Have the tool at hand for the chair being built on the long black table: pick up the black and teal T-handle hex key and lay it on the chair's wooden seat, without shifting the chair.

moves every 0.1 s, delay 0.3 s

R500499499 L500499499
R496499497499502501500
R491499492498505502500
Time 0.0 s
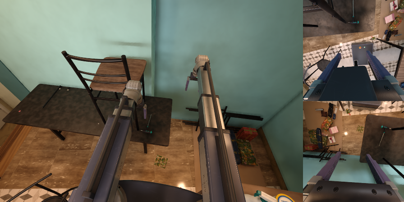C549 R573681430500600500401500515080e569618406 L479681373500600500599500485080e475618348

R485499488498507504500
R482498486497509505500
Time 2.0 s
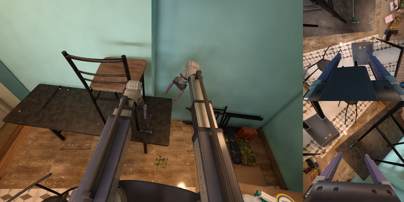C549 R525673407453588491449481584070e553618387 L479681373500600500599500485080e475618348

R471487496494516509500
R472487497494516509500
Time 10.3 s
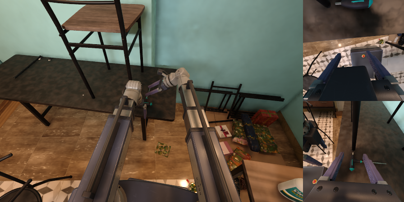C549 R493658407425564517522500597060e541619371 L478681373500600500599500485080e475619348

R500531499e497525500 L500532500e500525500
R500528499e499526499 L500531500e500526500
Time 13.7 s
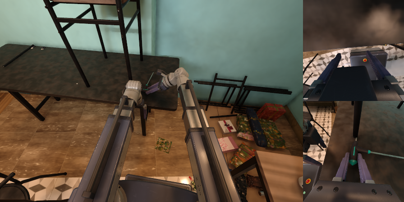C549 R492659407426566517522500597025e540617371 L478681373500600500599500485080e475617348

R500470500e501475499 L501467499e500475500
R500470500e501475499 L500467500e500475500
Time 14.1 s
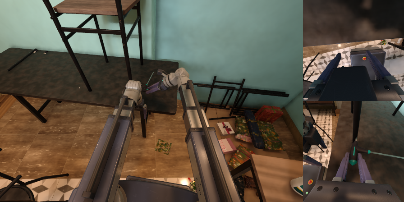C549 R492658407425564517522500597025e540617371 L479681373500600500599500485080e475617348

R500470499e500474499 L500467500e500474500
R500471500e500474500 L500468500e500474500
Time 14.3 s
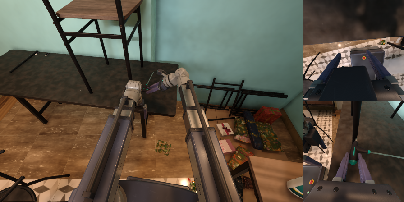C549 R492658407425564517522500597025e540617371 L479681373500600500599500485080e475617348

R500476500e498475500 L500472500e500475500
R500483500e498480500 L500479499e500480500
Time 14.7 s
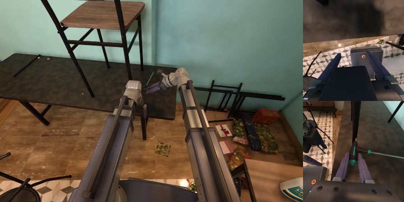C549 R492658407425564517522500597025e540617371 L479681373500600500599500485080e475617348

hold
hold
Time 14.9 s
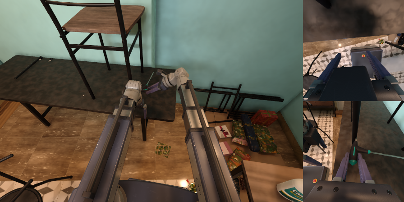C549 R492659407426566517522500597025e539618372 L479681373500600500599500485080e475618348

hold
R505499502
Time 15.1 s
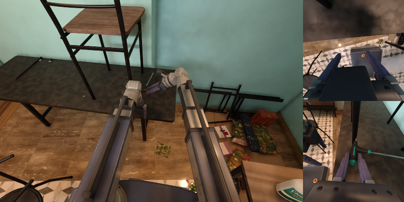C549 R492659407426566517522500597025e540618371 L479681373500600500599500485080e475618348

R509499504
R514498508
R516498510
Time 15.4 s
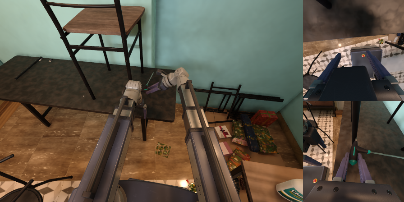C549 R492659407426565517522500597025e540618372 L479681373500600500599500485080e475618348

R518499515
R518499519
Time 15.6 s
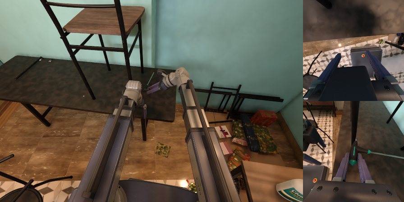C549 R495659408426566517522500597025e542618373 L478681373500600500599500485080e475618348

R517499523
R516499526
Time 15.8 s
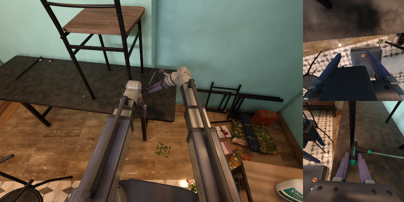C549 R497659410426565517522500597025e543618374 L478681373500600500599500485080e475618348

R515499530
R514499532
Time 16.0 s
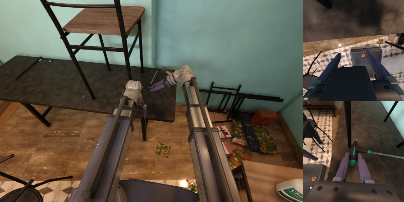C549 R501659414426565517522500597025e547618380 L478681373500600500599500485080e475618348

R512499533
R510499531
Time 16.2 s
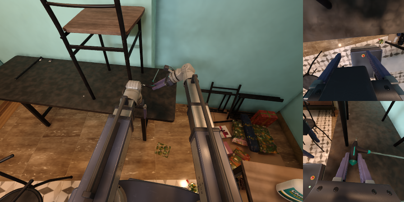C549 R503659418426565517522500597025e549618382 L478681373500600500599500485080e475618348

R507499527
R505499522
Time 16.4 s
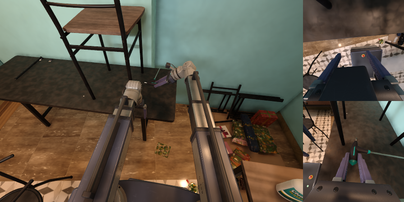C549 R507659426426565517522500597025e552618392 L478681373500600500599500485080e475618348

R503498513
R501498506
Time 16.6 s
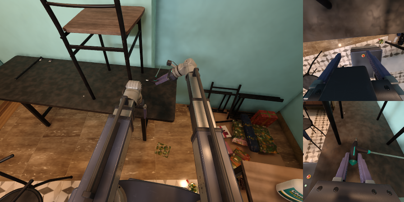C549 R508659432426566517522500598025e553618397 L478681373500600500599500485080e475618348

hold
hold
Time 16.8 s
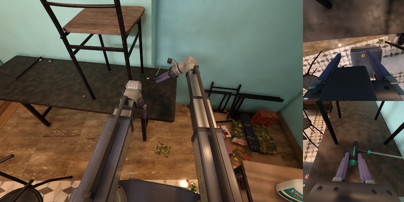C549 R509659436426566517522500597025e554618401 L478681373500600500599500485080e475618348

R500499499 L500499500
hold
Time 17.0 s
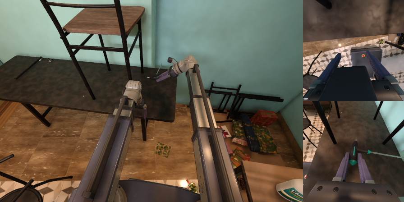C549 R509659437426565517522500597025e554618401 L478681373500600500599500485080e475618348

hold
R500499499
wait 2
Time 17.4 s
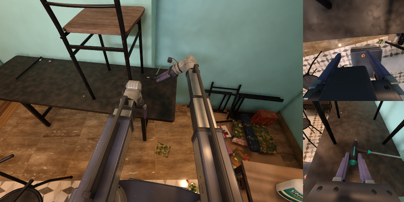C549 R509659436426566517522500597025e554618401 L478681373500600500599500485080e475618348

R500498499 L500498500
R500495499 L500496500
R500492499e500493499 L500492499e500493500
R500488499e500489499 L500488499e500489499
R500484500e500486499 L500485499e500486500
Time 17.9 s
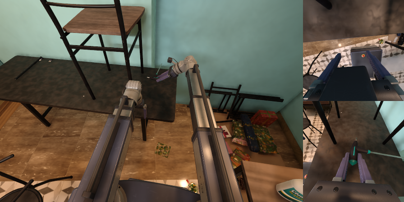C549 R509659436426566517522500597025e554618400 L478681373500600500599500485080e475618348

R500481500e500482500 L500481500e500482500
R500477500e500479500 L500477500e500479500
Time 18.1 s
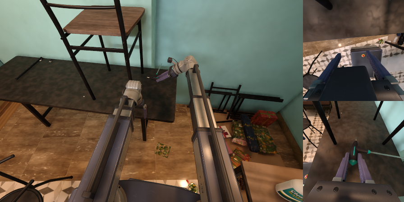C549 R509659436426566517522500597025e554618400 L478681373500600500599500485080e475618348

R500474499e501476499 L500474500e500476500
R500471499e501475499 L500471499e500475500
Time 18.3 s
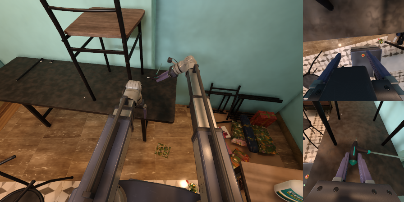C549 R509659436426565517522500597025e554619400 L478681373500600500599500485080e475619348

R500468499e503475498 L500468499e500475500
R501467500e503475499 L500467499e500475500
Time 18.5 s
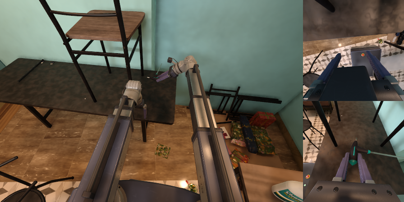C549 R509659436426566517522500597025e554618401 L478681373500600500599500485080e475618348

R500468500e502474499 L501467500e500474500
R500469500e501475499 L501467500e500475500
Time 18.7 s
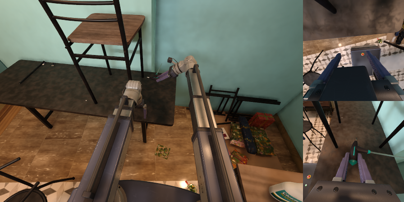C549 R509659436426565517522500597025e554618400 L478681373500600500599500485080e475618348

R500471499e500475499 L500468500e500475500
R500470499e501475499 L500467499e500475500
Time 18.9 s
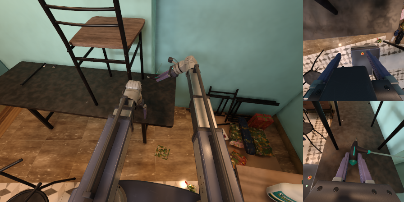C549 R509658436425564517522500597025e555618400 L478681373500600500599500485080e475618348

R500470499e500475499 L500467499e500475499
R500470499e500475499 L500467499e500475500
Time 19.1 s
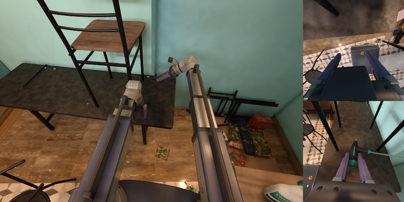C549 R509658436425564517522500597025e555618400 L479681373500600500599500485080e475618348

R500471500e500475499 L500467500e500475500
R500470500e500474499 L500467500e500474500
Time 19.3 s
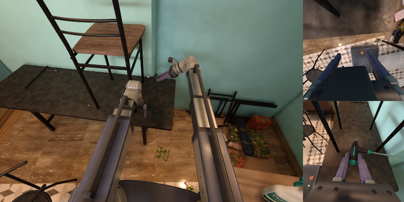C549 R509658436425564517522500597025e555618400 L479681373500600500599500485080e475618348

R500470500e500475499 L500467500e500475500
R500470499e501475499 L500467499e500475500
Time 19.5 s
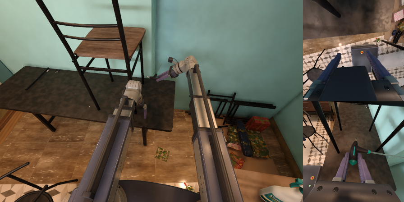C549 R509658436425564517522500597025e555618400 L479681373500600500599500485080e475618348

R500469499e501474499 L500466499e500474499
R500470499e500474499 L500467499e500474500
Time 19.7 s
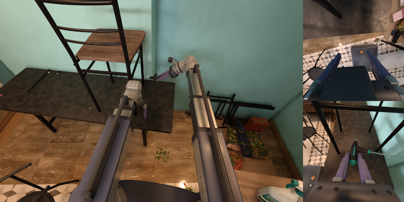C549 R509658436425564517522500597025e554619400 L479681373500600500599500485080e475619348

R500471499e500475499 L500467500e500475500
R500470499e500475499 L500467500e500475500
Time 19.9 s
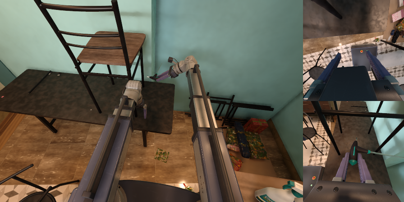C549 R509658436425564517522500597025e554619400 L479681373500600500599500485080e475619348

R500469499e501475499 L500466499e500475500
R500470500e501475499 L500466499e500475499
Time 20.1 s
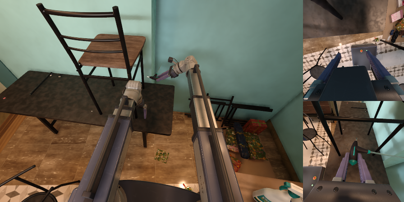C549 R509658436425564517522500597025e554618400 L479681373500600500599500485080e475618348

R500470500e501475500 L500466499e500475500
R500470500e501475500 L500466500e500475500
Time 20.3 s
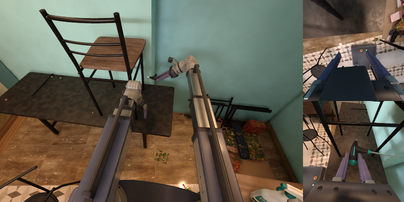C549 R509658436425564517522500597025e555618400 L479681373500600500599500485080e475618348

R500470499e500474499 L500466500e500474500
R500470499e500474499 L500467499e500474500
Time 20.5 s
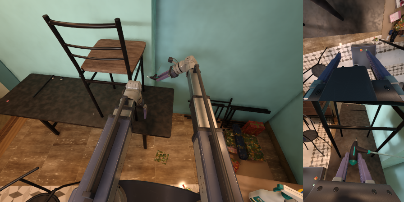C549 R509658436425564517522500597025e555618400 L479681373500600500599500485080e475618348

R500471499e500474499 L500467499e500474500
R500470499e500475499 L500467499e500475500
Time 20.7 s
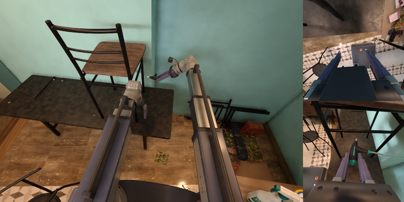C549 R509658436425564517522500597025e555618400 L479681373500600500599500485080e475618348

R500470499e501475499 L500467500e500475500
R500470500e501475499 L500467500e500475500
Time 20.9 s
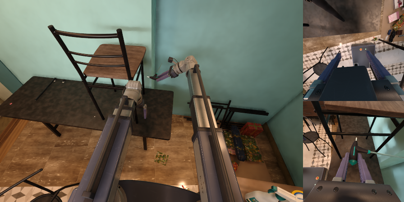C549 R509658436425564517522500597025e554618400 L479681373500600500599500485080e475618348

R500471500e500475500 L500468499e500475500
R500471500e500475499 L500467499e500475500
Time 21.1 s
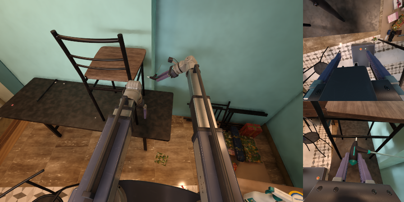C549 R509658436425564517522500597025e555618400 L479681373500600500599500485080e475618348

R500470499e501474499 L500466499e500474500
R500470499e501474499 L500467500e500474500
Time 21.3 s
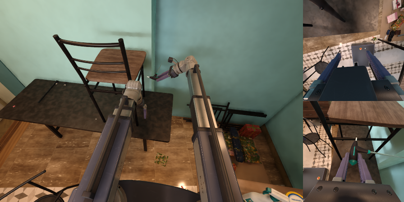C549 R509658436425564517522500597025e555619400 L479681373500600500599500485080e475619348

R500470499e501475499 L500467499e500475500
R500472499e500475499 L500469499e500475500
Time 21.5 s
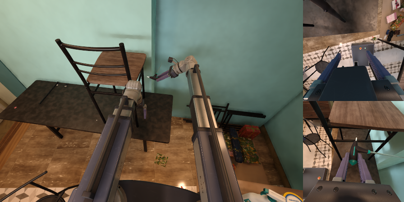C549 R509658436425564517522500597025e554618400 L478681373500600500599500485080e475618348

R500475499e498475500 L500472499e500475500
R500479499e498478500 L500477500e500478500
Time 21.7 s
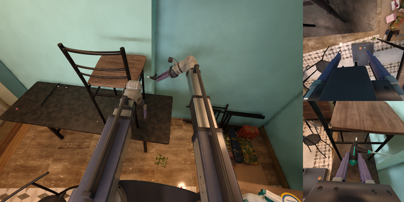C549 R509658436425564517522500597025e554618400 L478681373500600500599500485080e475618348

R500484500e499483500 L500482500e500483500
R500489500 L500489499
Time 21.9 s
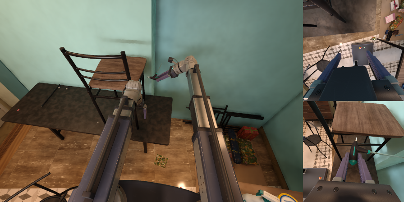C549 R509659436426565517522500597025e554618400 L478681373500600500599500485080e475618348

R500493499 L500493499
R500496499
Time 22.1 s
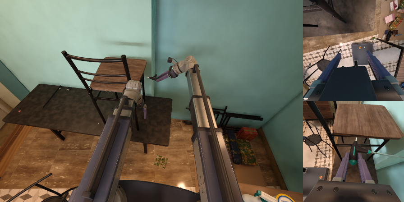C549 R509659436426566517522500597025e554618400 L478681373500600500599500485080e475618348

hold
hold
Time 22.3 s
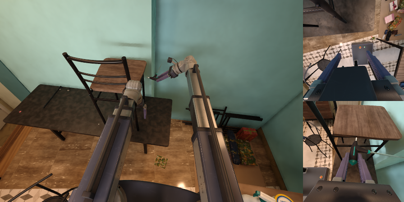C549 R509659436426566517522500597025e554618400 L478681373500600500599500485080e475618348

R494498500
R488498501
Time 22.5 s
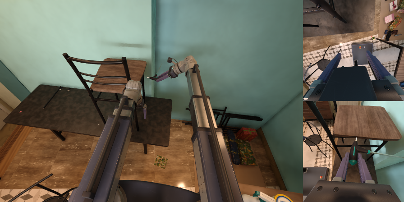C549 R509659436426566517522500597025e554618400 L478681373500600500599500485080e475618348

R481498503
R478499504
R474499506
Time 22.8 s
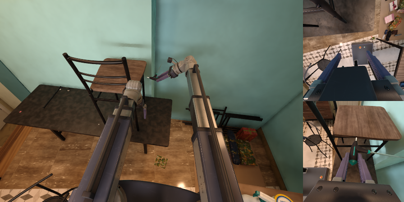C549 R508659436426565517522500597025e552618401 L478681373500600500599500485080e475618348

R471499506
R468498507
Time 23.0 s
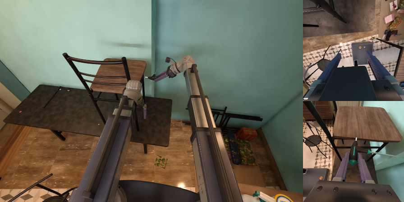C549 R504659437426565517522500597025e549618402 L478681373500600500599500485080e475618348

R466498507
R466498508
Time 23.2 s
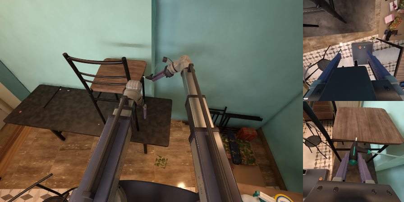C549 R499659438426566517522500597025e544618403 L478681373500600500599500485080e475618348

R465498507
R464498507
